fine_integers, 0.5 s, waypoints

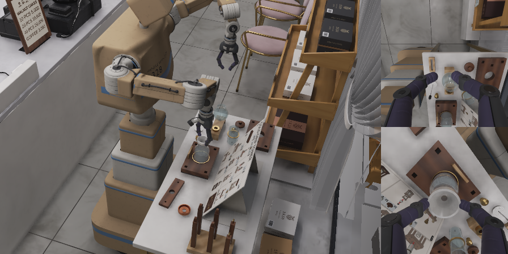R 329 -69 151, 0 -1 -100, -71 70 0, 45, tips 0 -32 145, 0 30 146. L 318 349 281, 0 0 -100, 100 4 0, 21, tips 0 19 146, 0 -19 147. Base. Camera 650 -1474 1483, -20 72 -66, 95 31 5
32948,-6886,15090,12124,-28927,85,4498,0,-3172,14534,0,2986,14592,31826,34899,28090,-21741,-22641,20,2149,0,1941,14605,0,-1868,14679,0,0,0

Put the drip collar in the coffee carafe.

32923,-6843,14142,12124,-28948,70,3001,0,217,13236,0,-1707,12204,31835,34875,28095,-21740,-22641,-1,2141,0,1950,14604,0,-1787,14632,6,3,0
